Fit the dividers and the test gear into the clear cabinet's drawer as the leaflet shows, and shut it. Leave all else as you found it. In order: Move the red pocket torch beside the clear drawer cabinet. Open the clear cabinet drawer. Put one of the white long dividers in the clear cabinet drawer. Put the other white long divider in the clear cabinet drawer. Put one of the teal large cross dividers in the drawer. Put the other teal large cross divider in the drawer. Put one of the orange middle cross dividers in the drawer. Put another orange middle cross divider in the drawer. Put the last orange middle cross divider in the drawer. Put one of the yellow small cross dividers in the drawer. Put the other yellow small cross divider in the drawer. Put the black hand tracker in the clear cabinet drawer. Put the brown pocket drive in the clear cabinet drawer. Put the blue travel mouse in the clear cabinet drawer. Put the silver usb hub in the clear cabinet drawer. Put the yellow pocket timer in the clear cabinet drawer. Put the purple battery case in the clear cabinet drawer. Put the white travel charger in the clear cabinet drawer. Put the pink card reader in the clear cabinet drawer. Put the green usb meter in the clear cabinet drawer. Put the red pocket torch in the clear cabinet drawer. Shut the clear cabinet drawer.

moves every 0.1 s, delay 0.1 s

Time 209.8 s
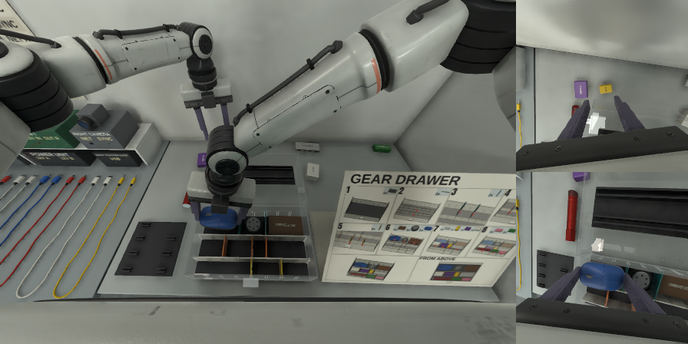C552 R473612298477597502597523498098e550504297 L464596366501600500597499526058e425524302 E500552

hold
hold
R499501499500500500514
R499501499500500500506
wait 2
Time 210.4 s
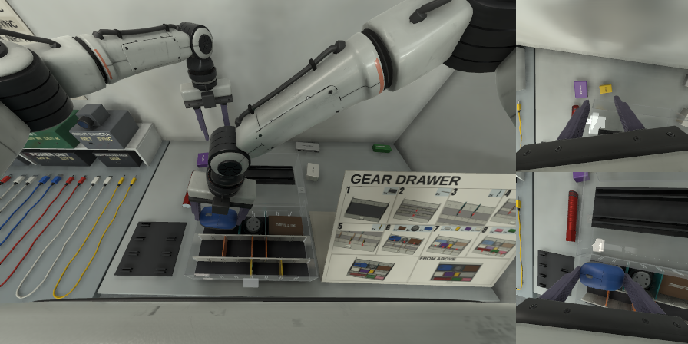C552 R473612297476597503597524498098e550504297 L464596366501600500597499526058e425524302 E500552

hold
R494500500
hold
hold
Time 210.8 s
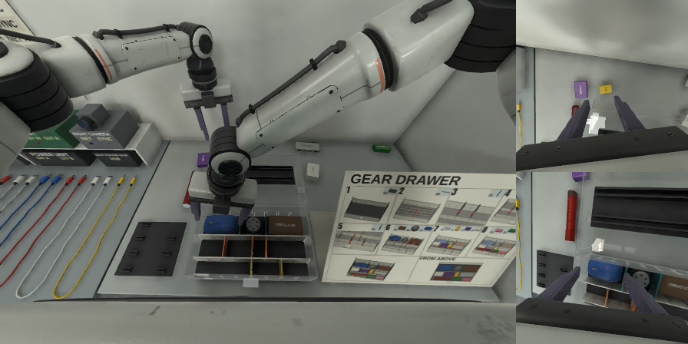C552 R474612297477597502597523498103e551504297 L464596366501600500597499526058e425524302 E500552

hold
hold
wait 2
R498492500
R499483500
